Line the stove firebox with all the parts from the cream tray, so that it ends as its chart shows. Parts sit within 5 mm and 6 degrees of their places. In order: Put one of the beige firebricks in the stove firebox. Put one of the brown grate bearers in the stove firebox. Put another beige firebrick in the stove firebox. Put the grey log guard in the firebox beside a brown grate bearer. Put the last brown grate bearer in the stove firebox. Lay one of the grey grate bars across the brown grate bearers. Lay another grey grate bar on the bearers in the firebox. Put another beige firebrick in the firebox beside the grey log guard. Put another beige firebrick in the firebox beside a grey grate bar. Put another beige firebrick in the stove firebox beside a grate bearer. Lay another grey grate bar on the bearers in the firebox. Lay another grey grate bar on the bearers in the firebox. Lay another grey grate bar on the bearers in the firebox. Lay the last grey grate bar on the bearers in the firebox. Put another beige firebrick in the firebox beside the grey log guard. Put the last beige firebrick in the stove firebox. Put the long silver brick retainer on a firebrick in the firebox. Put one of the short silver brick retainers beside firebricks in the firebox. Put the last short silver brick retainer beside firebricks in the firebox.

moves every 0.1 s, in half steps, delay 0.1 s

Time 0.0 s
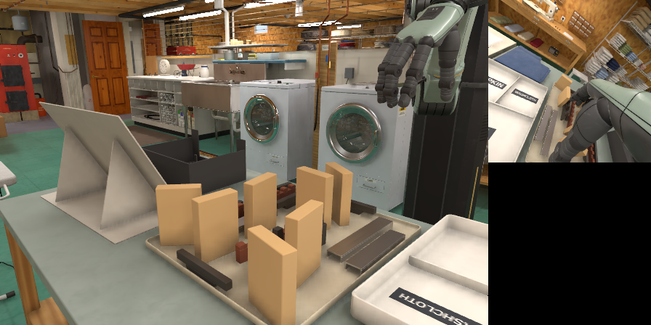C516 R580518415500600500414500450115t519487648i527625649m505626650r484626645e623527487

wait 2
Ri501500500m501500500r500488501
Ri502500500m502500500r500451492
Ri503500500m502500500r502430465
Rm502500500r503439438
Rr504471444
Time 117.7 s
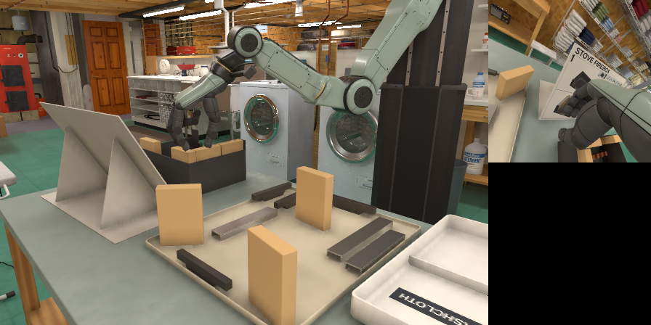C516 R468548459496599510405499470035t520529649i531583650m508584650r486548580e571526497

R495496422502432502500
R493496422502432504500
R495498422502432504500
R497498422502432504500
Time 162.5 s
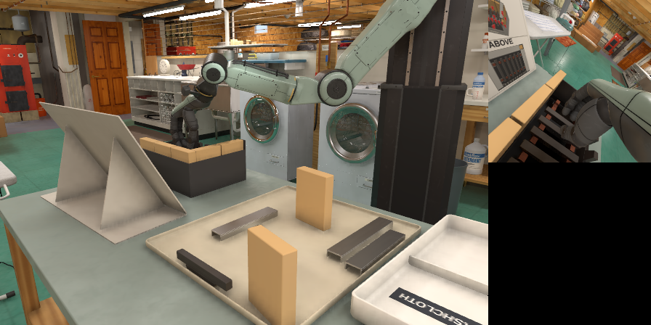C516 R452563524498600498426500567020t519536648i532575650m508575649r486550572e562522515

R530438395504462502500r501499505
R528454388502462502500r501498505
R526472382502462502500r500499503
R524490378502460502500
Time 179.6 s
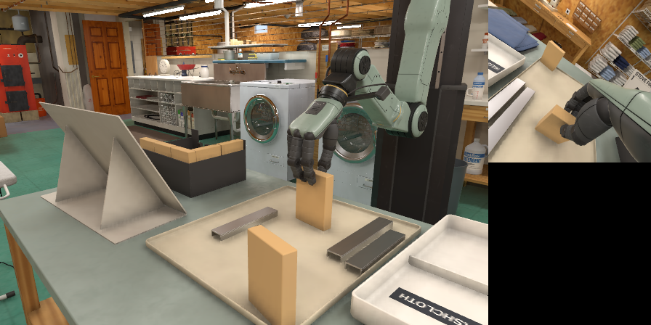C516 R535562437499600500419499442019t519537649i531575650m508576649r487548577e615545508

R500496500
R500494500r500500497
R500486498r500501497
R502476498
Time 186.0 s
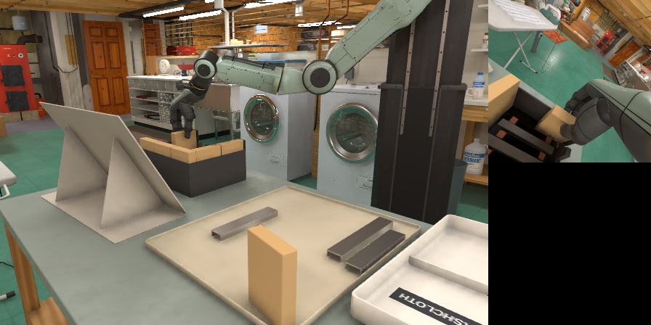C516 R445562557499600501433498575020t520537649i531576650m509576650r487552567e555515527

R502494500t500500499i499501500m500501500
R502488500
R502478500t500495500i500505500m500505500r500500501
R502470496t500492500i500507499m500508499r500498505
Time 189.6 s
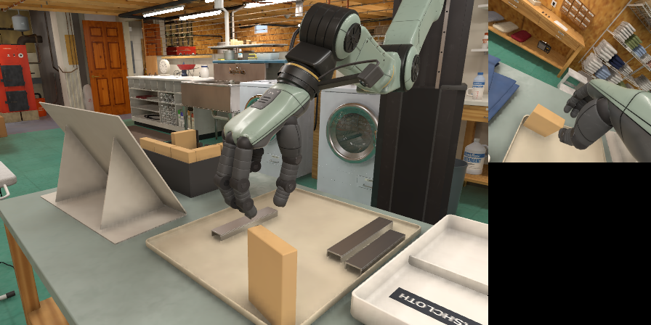C516 R504550368500600501411501454035t520529648i531583650m509583650r487548580e579506454

R502516482498496502500
hold
R500502502498500500500
R500500502
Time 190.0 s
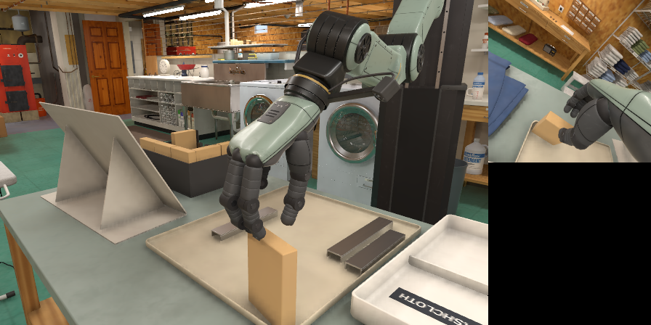C516 R506553362499600501413500450035t520529648i531583650m509583650r487548580e580502450

R500502502
R500518500498500500500
R500536500
R500542500
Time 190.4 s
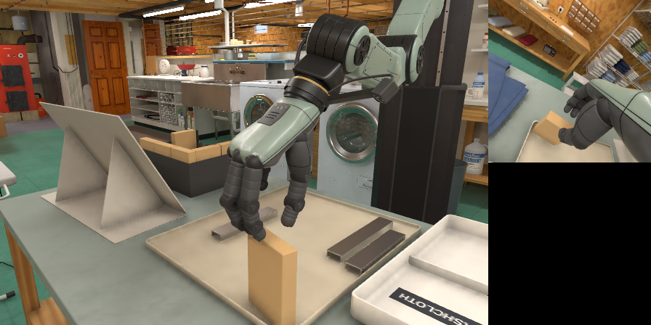C516 R506555362500600500413500450035t520529648i531583650m509583650r487548580e580503451

R500536500500498500500
R500522500
R500506500
hold
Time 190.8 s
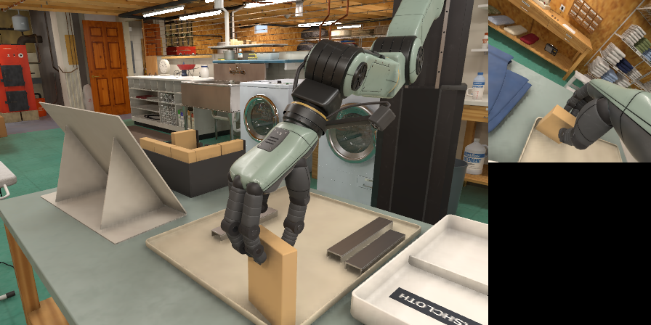C516 R506562362500600500414500450035t520529648i531583650m509583650r487548580e580503451

hold
R500500502i500497500m500497500
R498500502t499504501i500494500m500494500
Ri500494500
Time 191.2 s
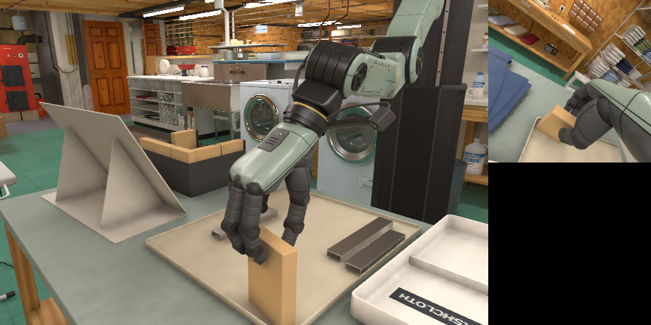C516 R506562362500600500414500450034t520529648i531583650m509583650r487548580e580504451

Rt500504500i500494499m500494499
Rt500506500i500494500m500494500
Rt500506500i500494500m500494500
Rt500505499i500498500m499498499
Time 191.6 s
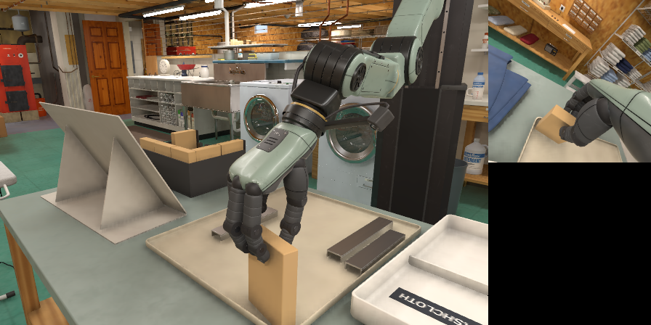C516 R505562362500600500414500450023t519534649i531576650m509576650r487548580e580504451

Rt502518494i499493497m499493496r500500497
Rt503529489i498488495m499488493r500500496
Rt503532488i497485494m499485493
Rt503532488i497483494m499483493r500500496
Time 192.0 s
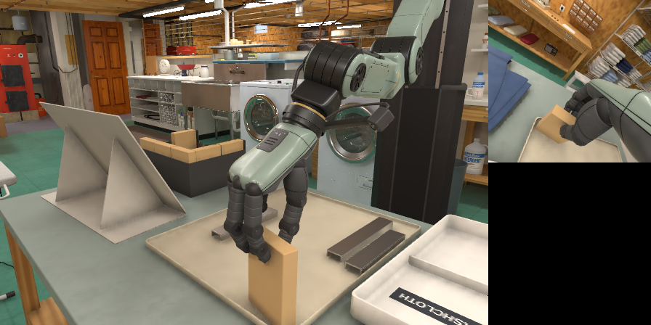C516 R505562362500600500414500450019t520536648i531575650m508575650r487548577e580504452

hold
R500496500t504531488r500500497
R500494500m499484493r500501497
R500486500
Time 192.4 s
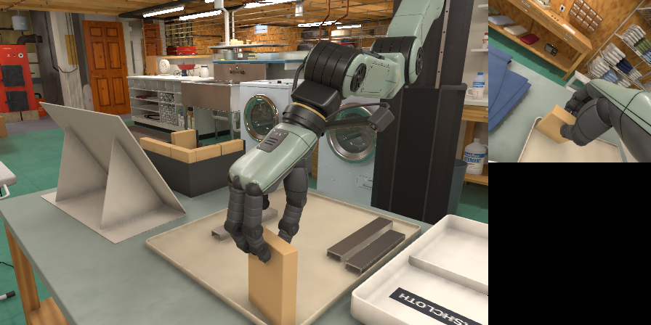C516 R505562362500600500414500450019t519537648i530574650m508574650r487548573e580504451

R500476500r500501497
R500462500
R500454500r500501497
R500468502
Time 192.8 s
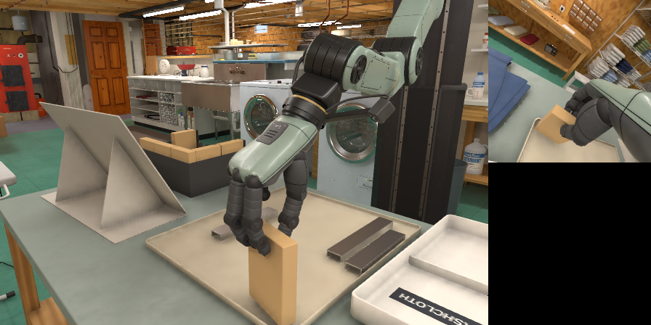C516 R505559362500600500414500450019t519537648i530575650m508575650r487550570e580504452

R500486502
Rr499502499
hold
hold
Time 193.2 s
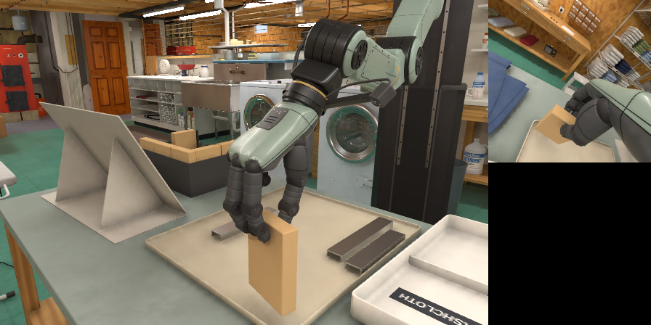C516 R505555362500600500414500450019t519537648i530575650m508575650r487551568e580504451

hold
hold
R500494502
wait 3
R498478516500504500500
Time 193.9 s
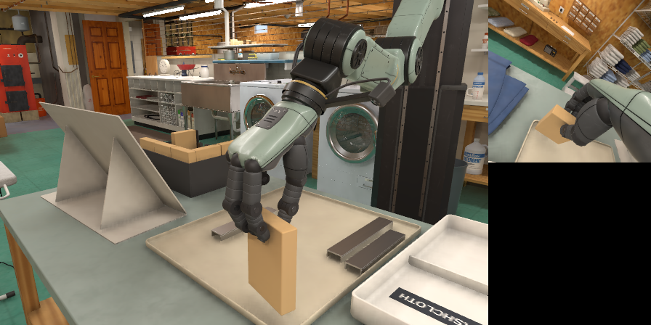C516 R505555362500600500414500450019t519537648i530575650m508575650r486552567e579504452

R489462538500510500500
R479458570500516500500
R470462597500522500500
R466464615500524500500
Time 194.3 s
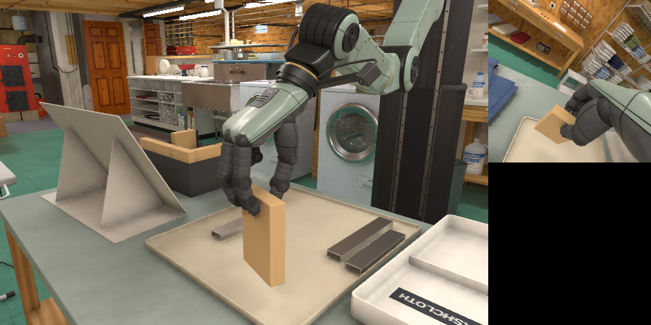C516 R502548373499600499409499458019t519537648i530575650m508575650r486552567e580508456

R466466621502526498500
R466468621502528498500
R464468621502528500500
R464470621502528500500t502531488
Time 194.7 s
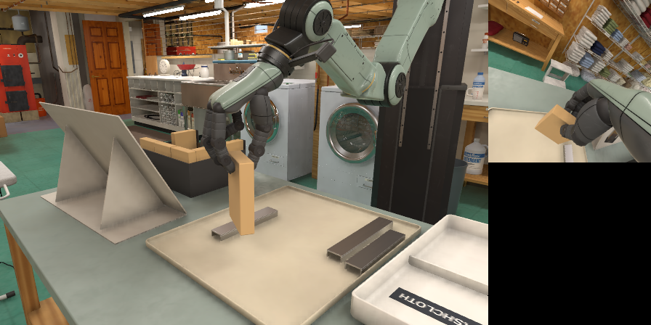C516 R494541399499600499403499477019t520537648i530575650m508575650r486552567e579517467

R466472621502528498500
R466472621504528498500
R464472621504528498500
R464472621502528500500
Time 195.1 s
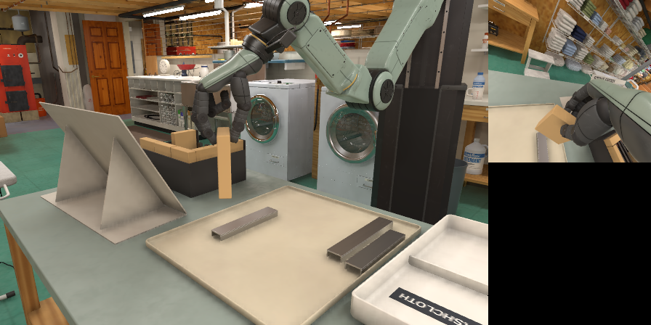C516 R485535426499600500400499498019t519537648i530575650m508575650r486552567e576521476

R464474621502528500500
R464474621502528498500
R462474621502528498500
R462476619502528500500
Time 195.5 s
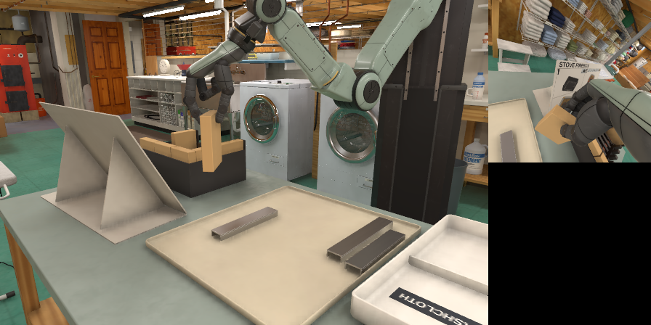C516 R477530452500600500402500519019t519537648i530575650m508575650r486552567e571522485

R462476621502528500500
R462478623502528500500
R464480623502528500500
R464484621502528500500
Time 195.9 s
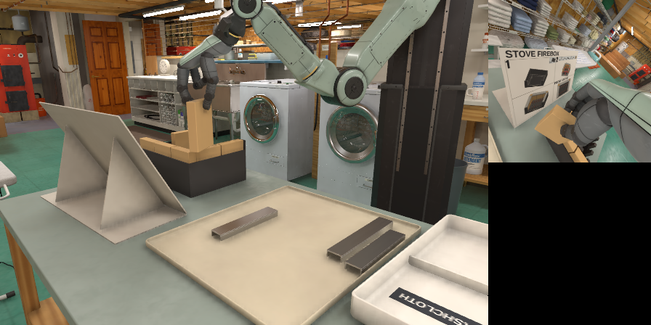C516 R468526479500600500408500540019t519537648i530575650m508575650r486552567e564520494

R462490619502528500500
R458498617502528500500
R454502615502528502500
R450514607500528502500
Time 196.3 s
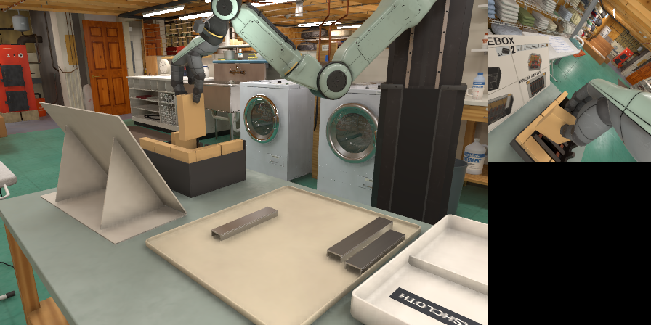C516 R459526506501600501419500559019t519537648i530575650m508575650r486552567e557516504

R446524599500526502500
R443536585500526502500
R441544569500524502500
R445548551502520502500
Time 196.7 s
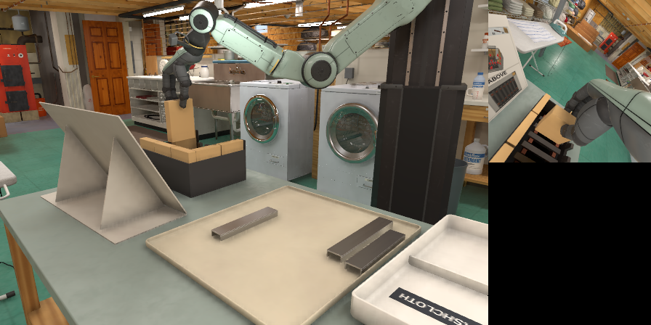C516 R446533527501600500433501574019t519537648i530574650m508575650r486552567e550510513

R451550537502516504500
R466546523500510504500
R480540512500506502500
R490524504
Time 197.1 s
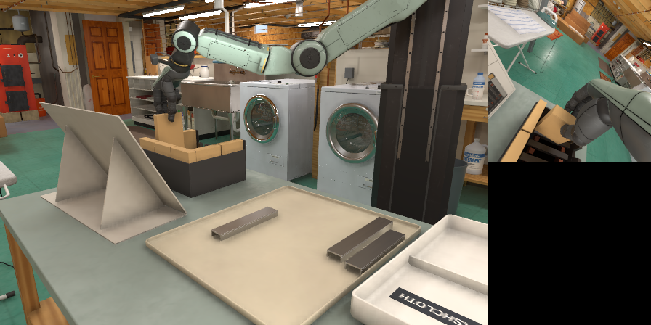C516 R436545535501600500441501581019t519537648i530574650m508575650r486552567e543501516

hold
hold
hold
R502496498500500502500
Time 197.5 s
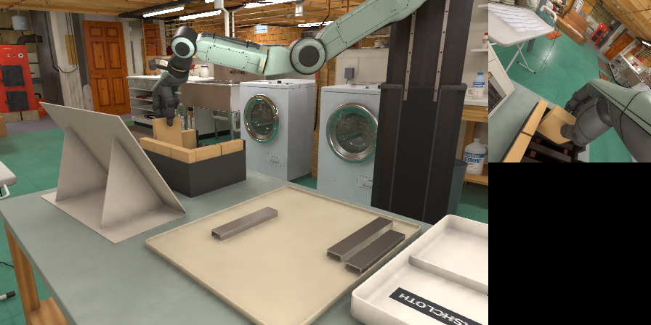C516 R435547535500600500441500581019t519537648i530574650m508575650r486552567e542500516

hold
R498496500
R488494502502496500500
R482494506504494500500
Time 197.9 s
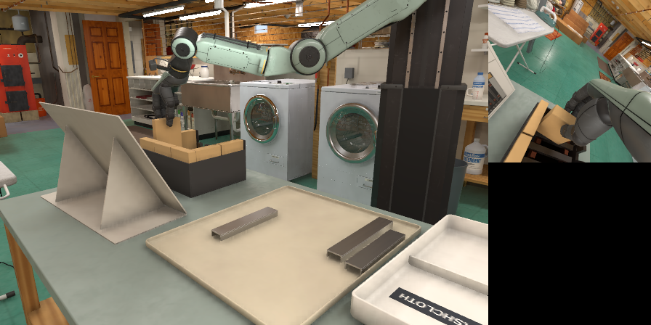C516 R435547535500600500441500581019t519537648i530574650m508575650r486552567e543500516

R484496510502492502500
R486500512500490502500
R488502514502486502500
R488508516502486504500
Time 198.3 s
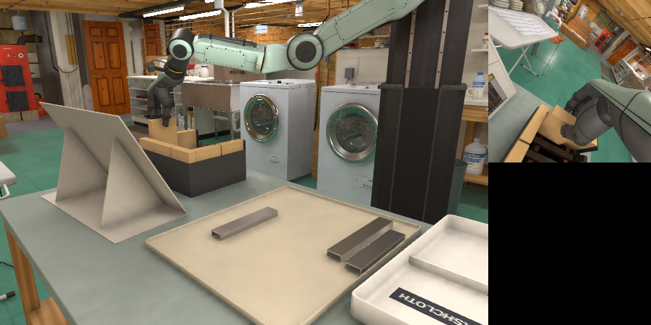C516 R431548538499600502435498576019t518537648i530574650m508575650r486552567e541497518

R490520516
R492528512502498502500
R498530506t504530489i498483494m499483492
R502530500502500502500
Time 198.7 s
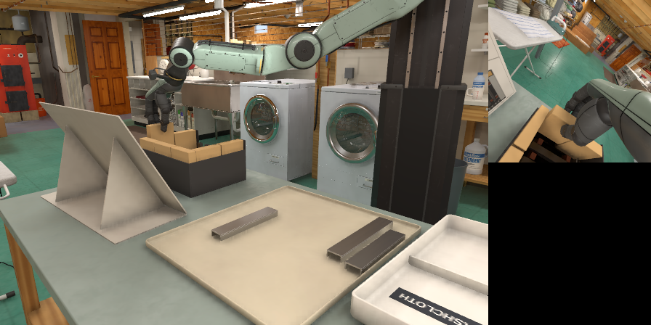C516 R428553541498600503431496573019t519537648i530574650m508575650r486552567e540496520

R504524498
R502520500
R500516502498500500500
R500512502496500498500
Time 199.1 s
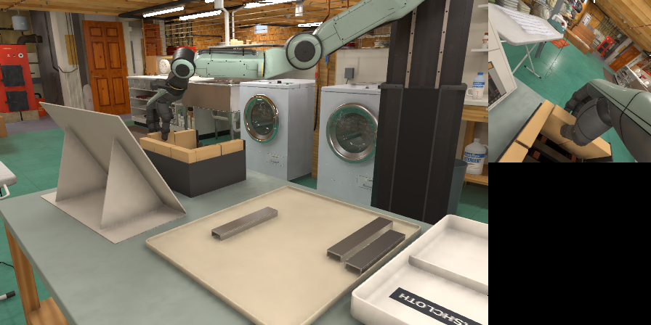C516 R429560541498600504432496573019t519537648i531574650m508575650r486552567e540497519

R500508502
R500504502498500498500
hold
hold
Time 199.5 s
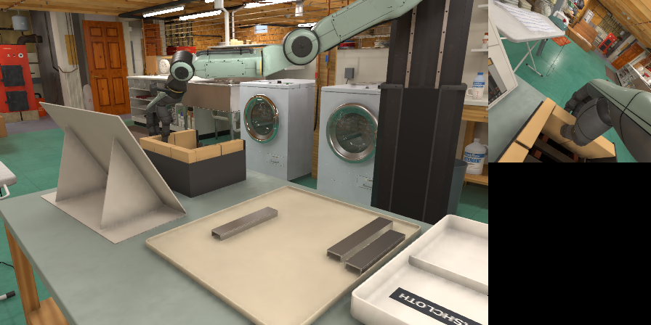C516 R428562541499600501431499573019t519537648i531574650m508575650r486552567e539494520

Rt503525492i497486495m500486494
R500500500t501510498i499495499m500495498
R500498500t500499500i501500500m499500500
Ri501501500m499501500
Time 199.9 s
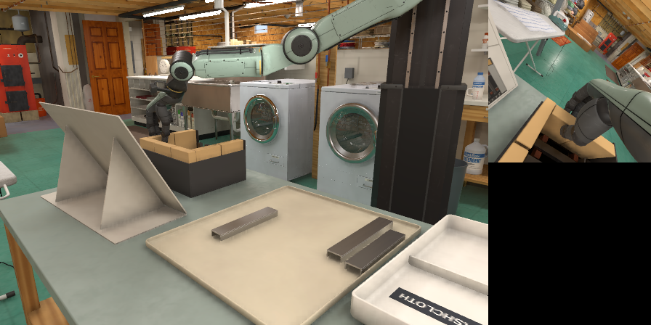C516 R428562541499600501431499573020t519535649i531575650m508575650r486552567e538493520

R500494498i500501500m500501500
R500488498t500500499i500501500m500501500
R502478498t500498500i500502500m500502500
R502470500t500494499i500506499m500506499r500499503
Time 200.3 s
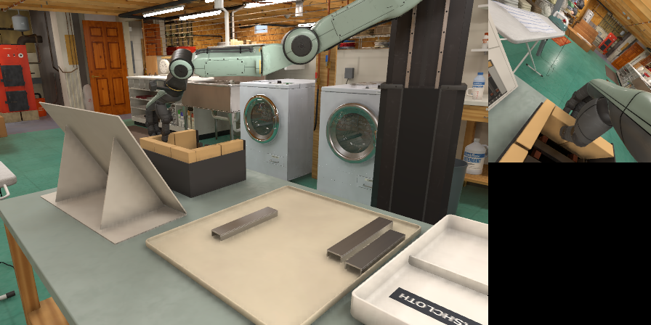C516 R428560541499600501432499573024t519534648i531577650m507577650r486552567e538493520

R502480500t501494500i499507499m501507499r501497507
Rt501496500i499505500m501505500r501497508
R500502500t501499500r501498508
Rr500499506
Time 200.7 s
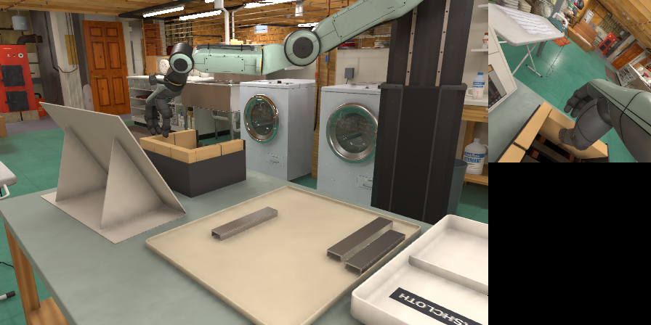C516 R428557541499600501431499573036t519528648i531583650m508584650r487549574e539494520

R500498500t500501500m500499500
R502490500e502494500
R502476500e502480500
R500464500e500464500
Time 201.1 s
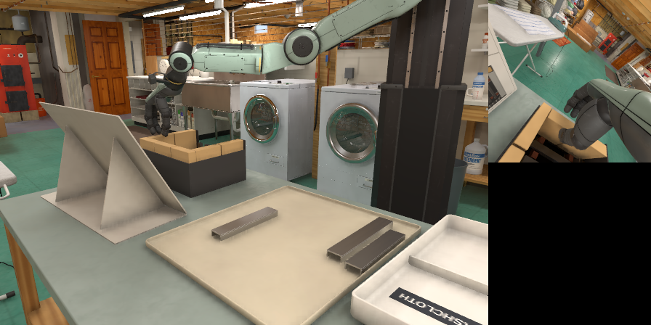C516 R428555541499600501431499573035t520529648i531583650m508583650r487548579e539494520

R500452500e500460500
R500450500e502462500
R502458500e502464500
R500462500e500462500
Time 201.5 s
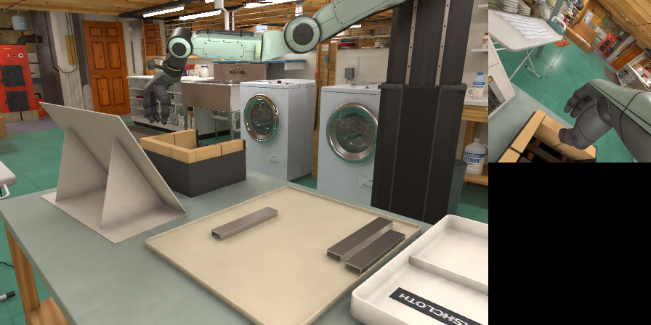C516 R428545541499600501431499573035t520529648i531583650m508583650r487548579e539486520

R500464500e500462500
R500462500e500462500
R500464500e500462500
R500464500e500464500
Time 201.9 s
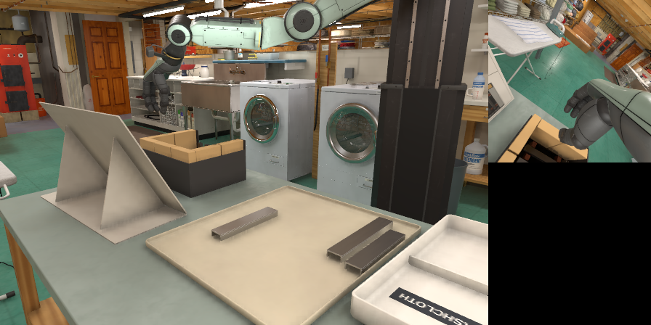C516 R428537541499600501431499573035t520529648i531583650m508583650r487548579e539477520

R502468500e502466500
R502480500e500466500
hold
hold
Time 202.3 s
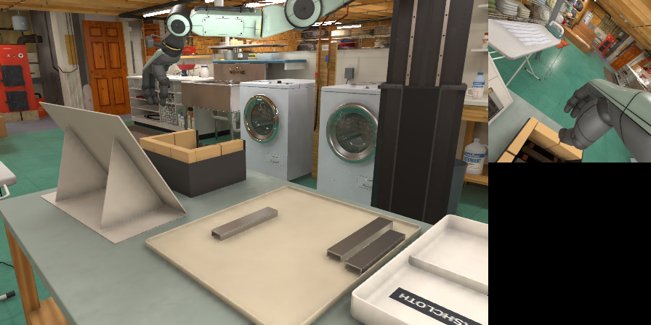C516 R428531541499600501431499573035t520529648i531583650m508583650r487548579e539469520

hold
R498498498
hold
R510502490
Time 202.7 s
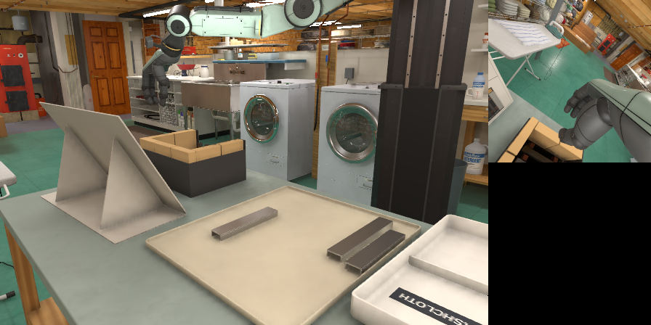C516 R428532541500600501431499573035t520529648i531583650m508583650r487548579e539469520

R528508474
R547516457
R559520443
R567522433
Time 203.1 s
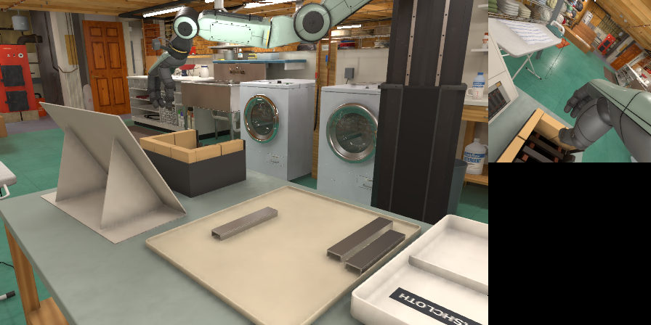C516 R435534534499600501431498573035t520529648i531583650m508583650r487548579e545478518

R577526423
R588530414
R594532410
R594532410
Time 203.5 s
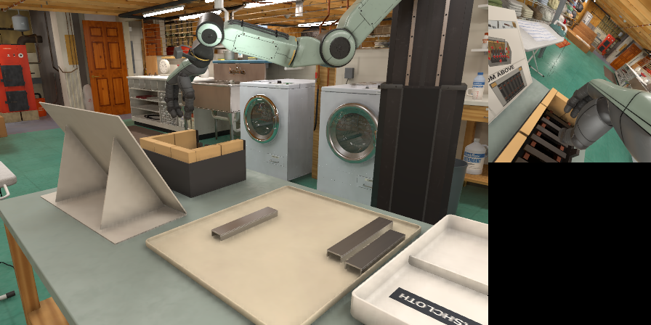C516 R453540517498600502432498573035t520529648i531583650m508583650r487548579e560495510

R592532410
R590532408
R590532408498502498500
R592532408
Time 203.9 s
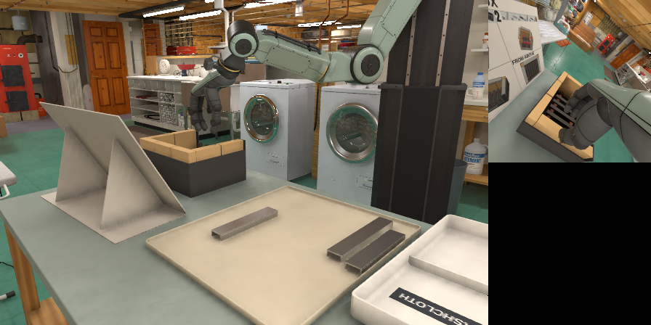C516 R474547497498600502432498573035t520529648i531583650m508583650r487548579e577507504

R592530408
R592530410
R590532410
R592532408
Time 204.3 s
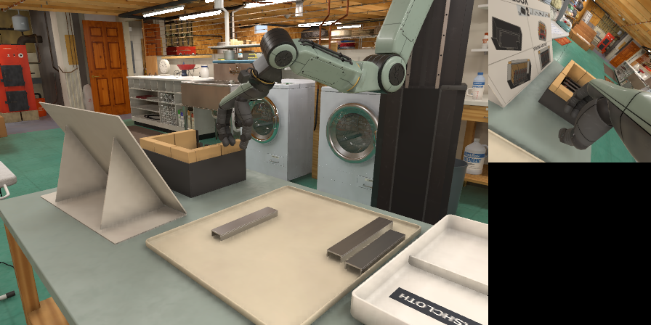C516 R494553477498600501432498574035t520529648i531583650m508583650r487548579e591513499

R592532408
R590532406
R592532408
R592532408
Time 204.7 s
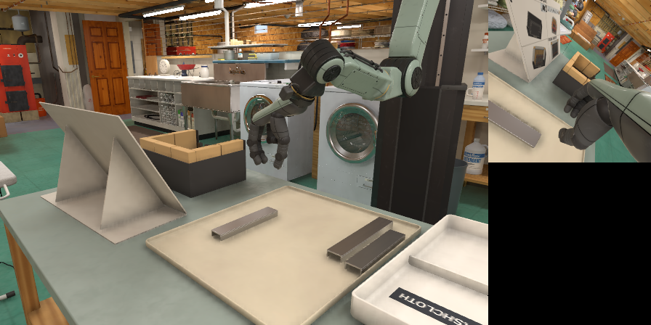C516 R515560457498600501432498574035t520529648i531583650m508583650r487548579e601515495

R592532408
R592534410
R592536412
R592536412
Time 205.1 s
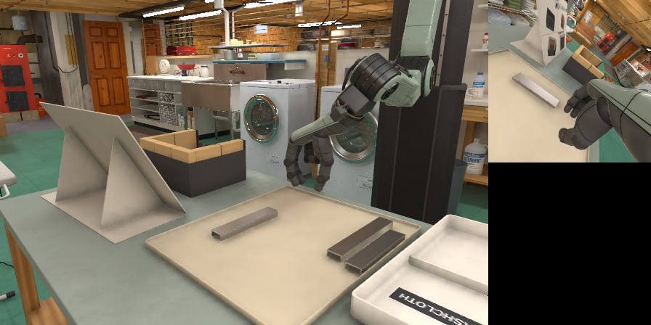C516 R535568437498600501432498574035t520529648i531583650m508583650r487548579e607515489

R588536414
R581538417
R563540437
R539540459
